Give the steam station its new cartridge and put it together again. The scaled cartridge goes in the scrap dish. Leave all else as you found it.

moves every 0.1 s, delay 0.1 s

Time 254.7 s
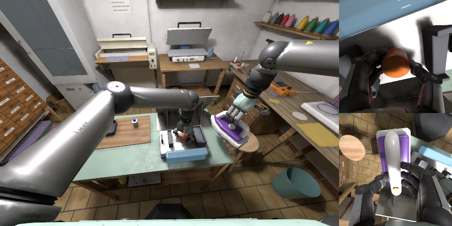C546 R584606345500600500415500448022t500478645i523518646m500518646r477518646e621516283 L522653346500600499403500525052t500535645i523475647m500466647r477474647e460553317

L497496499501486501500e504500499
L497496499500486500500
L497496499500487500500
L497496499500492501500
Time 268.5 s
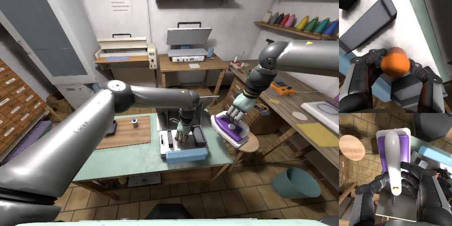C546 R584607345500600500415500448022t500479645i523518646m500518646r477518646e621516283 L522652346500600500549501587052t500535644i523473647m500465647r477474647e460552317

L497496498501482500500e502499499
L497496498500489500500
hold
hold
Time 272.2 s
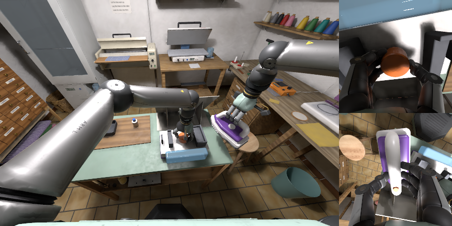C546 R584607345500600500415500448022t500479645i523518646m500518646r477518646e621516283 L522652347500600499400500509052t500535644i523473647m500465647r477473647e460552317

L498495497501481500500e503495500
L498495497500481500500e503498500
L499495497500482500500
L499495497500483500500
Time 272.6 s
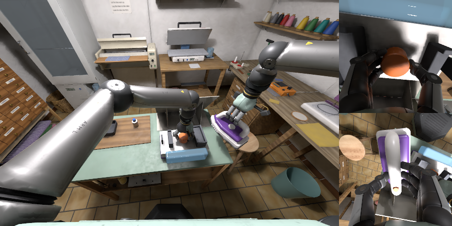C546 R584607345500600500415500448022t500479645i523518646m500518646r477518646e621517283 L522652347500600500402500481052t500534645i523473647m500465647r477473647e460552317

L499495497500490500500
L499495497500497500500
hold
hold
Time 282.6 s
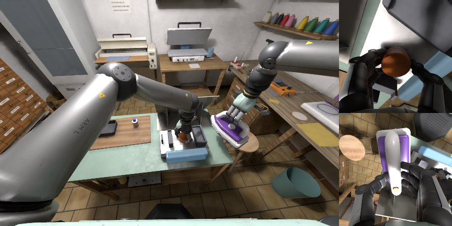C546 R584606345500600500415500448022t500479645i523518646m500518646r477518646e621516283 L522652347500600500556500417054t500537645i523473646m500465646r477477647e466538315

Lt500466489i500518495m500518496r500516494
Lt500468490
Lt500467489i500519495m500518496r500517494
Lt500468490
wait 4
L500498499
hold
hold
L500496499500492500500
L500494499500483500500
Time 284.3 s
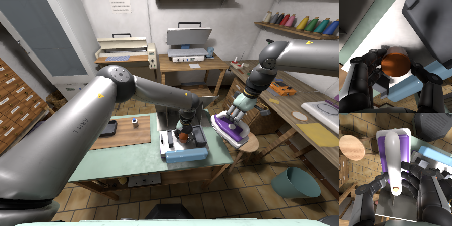C546 R584606345500600500415500448022t500479645i523518646m500518646r477518646e621516283 L522652346499600500581501441053t500536644i523473647m500465646r477477646e465541315

L500494499500480499500
L499494500500480499500
L499494500500480500500
L500494500501479500500
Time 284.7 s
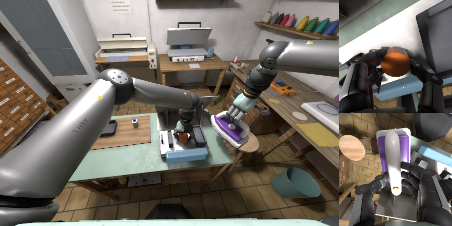C546 R584606345500600500415500448022t500479645i523518646m500518646r477518646e621516283 L522652346499600499594500466053t500536644i523474647m500466646r477477646e463544316

L500494500501480500500
L499494500500482499500
L499494500500488499500
hold
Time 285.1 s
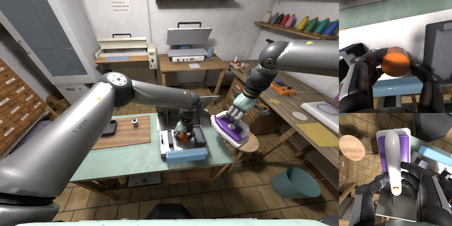C546 R584606345500600500415500448022t500479645i523518646m500518646r477518646e621516283 L522652346500600500600500490053t500536644i523473647m500465646r477477646e462546316

hold
L499494500501491500500
L499494500501483500500
L499493501500480500500
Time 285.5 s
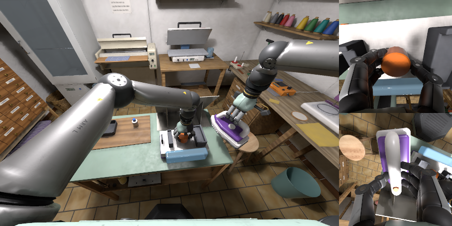C546 R584606345500600500415500448022t500479645i523518646m500518646r477518646e621516283 L522652346499600500600501503053t500536644i523473647m500465646r477477646e462547317

L499494501500480499500
L499494500501480499500
L498494500501480500500
L498494501500480500500
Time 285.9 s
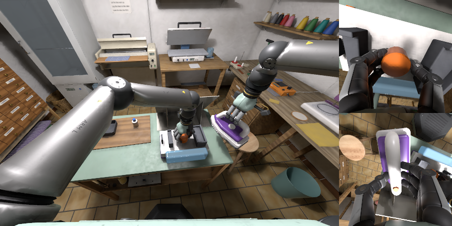C546 R584606345500600500415500448022t500479645i523518646m500518646r477518646e621516283 L522652346500600500596500529053t500536644i523474647m500465646r477477646e461549317

L498494501500480500500
L498493500501480500500
L498493500501480500500
L497494501501480500500e503496499
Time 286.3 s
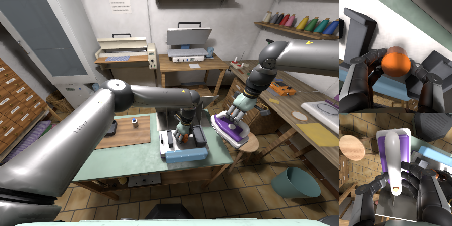C546 R584607345500600500415500448022t500479645i523518646m500518646r477518646e621516283 L522651346499600500581501558053t500536644i523473647m500465646r477477646e460552317

L497493500501481500500
L497493500501488500500
hold
hold
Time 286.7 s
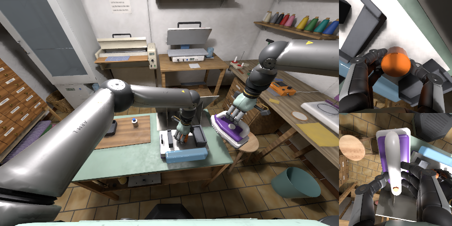C546 R584607345500600500415500448022t500479645i523518646m500518646r477518646e621516283 L522651346499600500569501572053t500536644i523474647m500465646r477477646e460551317

L497493500500492500500
L497493500500483500500e503499498
L497493500501480500500e503495499
L497493500501480500500e502497500
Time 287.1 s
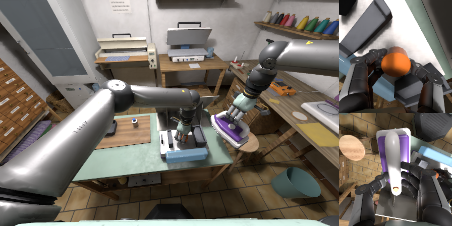C546 R584607345500600500415500448022t500479645i523518646m500518646r477518646e621516283 L522651346500600499557501582053t500536644i523474647m500465646r477477646e460552317

L497493500501480500500
L497493500501480500500e502498500
L497493500500480500500e503495500
L497493500500479500500e503496500
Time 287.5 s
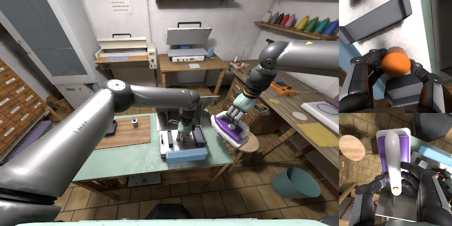C546 R584606345500600500415500448022t500479645i523518646m500518646r477518646e621516283 L523651346500600499528501596053t500536644i523474647m500465646r477477646e460551317

L496493500501479500500e500502500
L496494500501480500500e500503500
L496493499501480500500e502496499
L496493499501481500500e503494500
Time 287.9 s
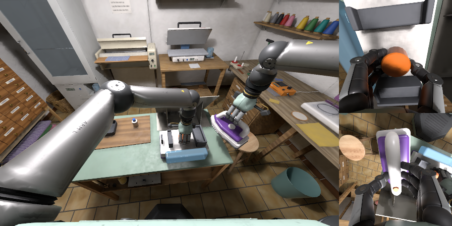C546 R584607345500600500415500448022t500479645i523518646m500518646r477518646e621517283 L523652346500600500502500600053t500536644i523473647m500465646r477477646e460552317

Re497502501 L496494499500488500500
Le502498499
L496493499
hold
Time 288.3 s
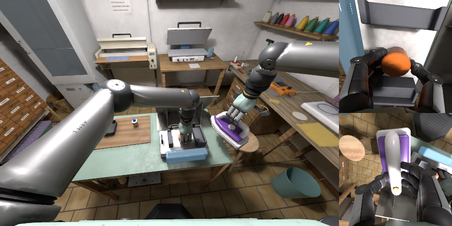C546 R584607345500600500415500448022t500479645i523518646m500518646r477518646e621517283 L523651346500600499488501599053t500536644i523474647m500465646r477477646e460551317

L496493499501498500500
L496493499501491500500
L496493499500484501500
L496493499500481501500e505497499
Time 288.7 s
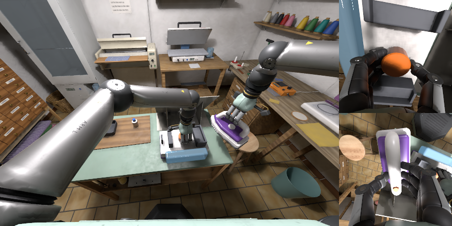C546 R584607345500600500415500448022t500479645i523518646m500518646r477518646e621516283 L523651346500600499476501597053t500536644i523474647m500465646r477477646e460552317

L496493499501480500500e502495499
L496493498501480500500
L496493498500480500500
L496493498500480500500e503495499
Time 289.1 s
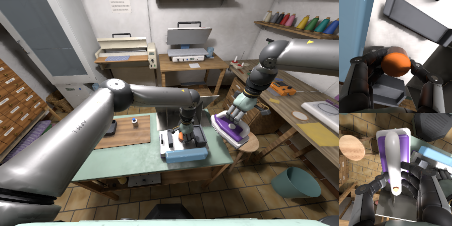C546 R584606345500600500415500448022t500479645i523518646m500518646r477518646e621516283 L523651346500600499449501586053t500536644i523474647m500465646r477477646e460551317

L496493498501480501500e504495500
L496493498501480501500e503499500
L496493498500480500500e501501500
L496493498500480500500e502496500
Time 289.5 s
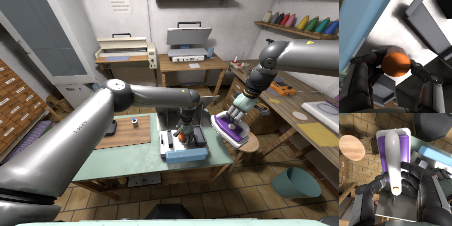C546 R584606345500600500415500448022t500479645i523518646m500518646r477518646e621516283 L523651346500600500428500570053t500536644i523473647m500465646r477477646e460551317

L496493497501481500500e504495499
L497493497501488501500
hold
hold
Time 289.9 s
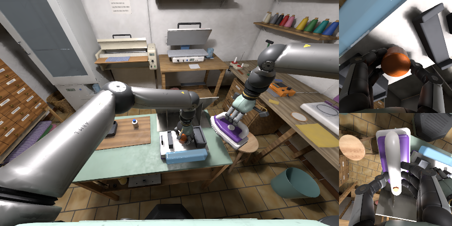C546 R584609345500600500415500448022t500479645i523518646m500518646r477518646e621517283 L523653346500600500415500553053t500536644i523473647m500465646r477477646e460553317

L497493497500500500500
L497493497500499500500
L497493497500492500500
L497493497500484501500
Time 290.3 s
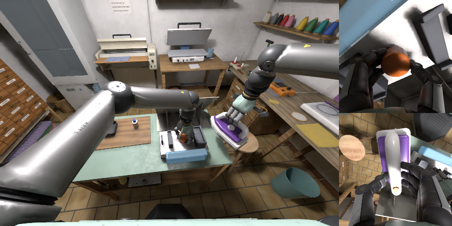C546 R584609345500600500415500448022t500479645i523518646m500518646r477518646e621517283 L523653346500600500414500551053t500536644i523473647m500465646r477477646e460553317

L497493497501481501500e505496500
L497493497501480500500e502494500
L497498498500480500500e503501500
L498500499500480500500
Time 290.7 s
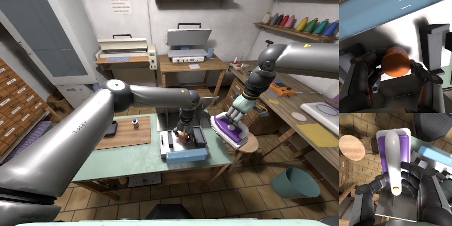C546 R584608345500600500415500448022t500479645i523518646m500518646r477518646e622517284 L522651347500600500402500521053t500536644i523473647m500465646r477477646e460552318

L499499499500481500500e504499500
L499500498500481500500
L499498498500481500500
L499498497500480500500e503503499
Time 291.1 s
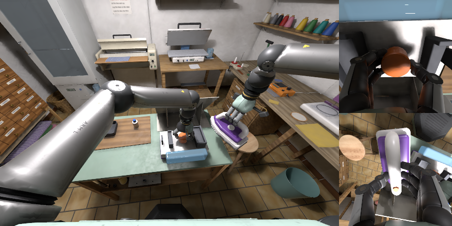C546 R584609345500600500415500448022t500479645i523518646m500518646r477518646e621517284 L522652347500600500400500492053t500536644i523473647m500465646r477477646e460553317

L498498498500480500500e504498500
L498499498500482500500e504498500
L499499499500489500500
hold
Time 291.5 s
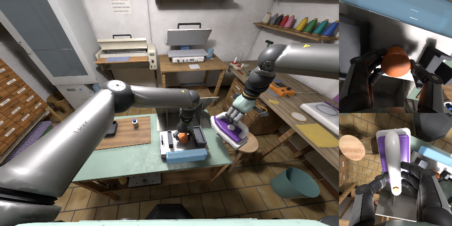C546 R584609345500600500415500448022t500479645i523518646m500518646r477518646e621517284 L522652347499600500405499468053t500536644i523473647m500465646r477477646e460552317

hold
hold
Re498505501 L498495498
L498491498
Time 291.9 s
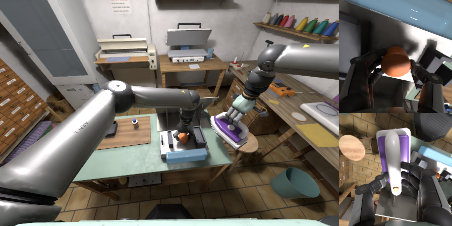C546 R584608345500600500415500448022t500479645i523518646m500518646r477518646e621517284 L522651347499600500406499467053t500536644i523473647m500465646r477477646e460551317

L499488498
L500485499e503488499
L499486498e502488499
L499486499e501488499
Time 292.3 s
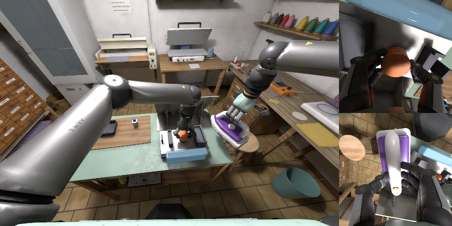C546 R584607345500600500415500448022t500479645i523518646m500518646r477518646e621517283 L522645347499600500405499467053t500536644i523473647m500465646r477477646e460548317

L498486499e501490499
L498486499e501492499
L499488498e501495499
L499489498e501495499
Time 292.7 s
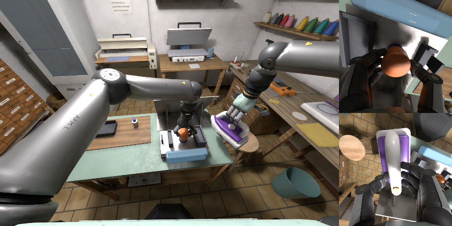C546 R584607345500600500415500448022t500479645i523518646m500518646r477518646e621517284 L522639347500600500405499467053t500536644i523473647m500465646r477477646e459542317

L499491499e502497499
L499494499e502498499
L499496498e503499499
Le502500499
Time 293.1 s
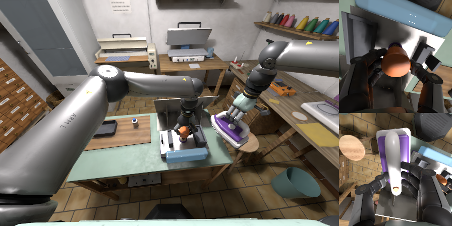C546 R584606345500600500415500448022t500479645i523518646m500518646r477518646e621517283 L523637347500600500405499467053t500536644i523473647m500465646r477477646e459540317

hold
hold
L490496497500503500500e494492500
L480493495500507500500e484484500
L470491493500510499500e474483501
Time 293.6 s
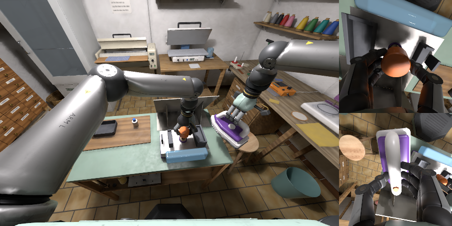C546 R584607345500600500415500448022t500479645i523518646m500518646r477518646e621517283 L520636346499600500404499470053t500536644i523473647m500465646r477477646e455537317

L465492492500512499500e468486501
L463492492500513500500
L463495491500513500500
L462497491500514500500
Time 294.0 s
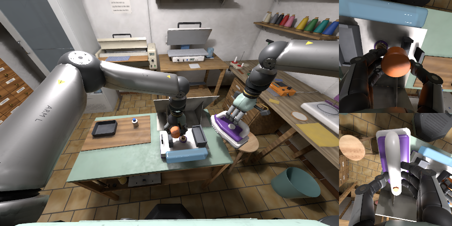C546 R584606345500600500415500448022t500479645i523518646m500518646r477518646e622517284 L508633344500600500401500486053t500536644i523473647m500465646r477477646e445532317

L463499490500514500500
L463500490500513500500
L463501490500513500500
L463502490500513501500
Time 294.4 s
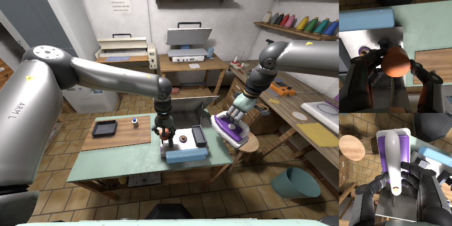C546 R584607345500600500415500448022t500479645i523518646m500518646r477518646e622517283 L490633340500600500400500509053t500536644i523473647m500465646r477477646e425529314

L463503490499513501500
L463505490499513500500
L463507490500514500500
L464509490500514500500
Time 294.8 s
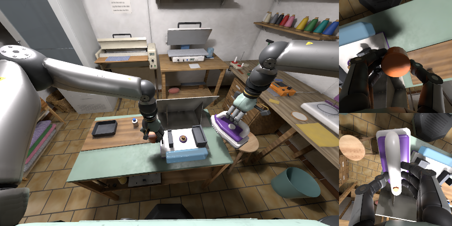C546 R585607345500600500415500448022t500479645i523518646m500518646r477518646e622517283 L477635337500600500403500526053t500536644i523473647m500465646r477477646e415529312

L466512490500514500500
L471519491500512500500
L477526493500510500500
L482530495500509500500
